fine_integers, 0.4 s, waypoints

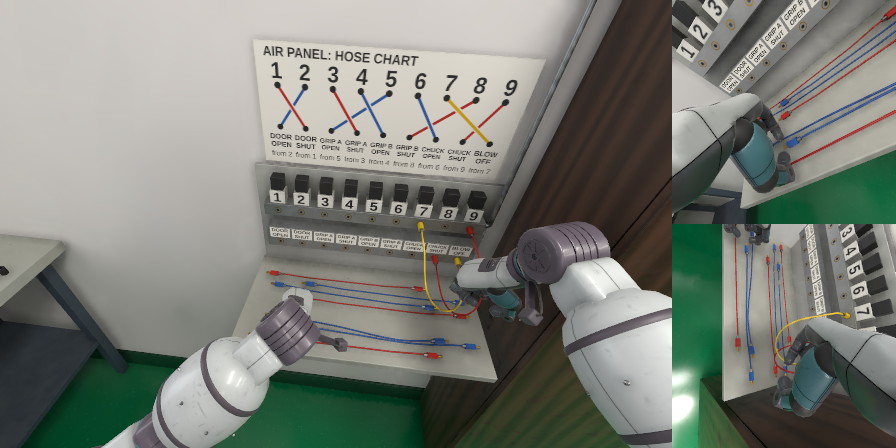R 790 -209 171, 23 -34 -91, 32 91 -26, 12, tips 24 35 133, 26 81 135, 9 54 93. L 619 167 32, 2 19 -98, -88 -47 -11, 12, tips 24 -36 133, 26 -81 136, 9 -55 92. Base. Camera 276 -102 708, 70 35 -63, 48 -88 4
79019,-20948,17121,4081,27924,-4504,1180,2420,3542,13280,2585,8082,13508,872,5441,9308,61922,16718,3228,-25518,15148,1178,1163,2429,-3574,13342,2572,-8101,13579,873,-5453,9246,0,0,0

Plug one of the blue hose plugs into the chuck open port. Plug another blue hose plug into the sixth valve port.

78144,-22922,11600,10268,26860,-2558,1194,2439,3457,13276,2564,8095,13566,868,5422,9338,61928,16725,3224,-25512,15140,1187,1167,2433,-3611,13345,2599,-8044,13570,872,-5455,9258,3,-3,0
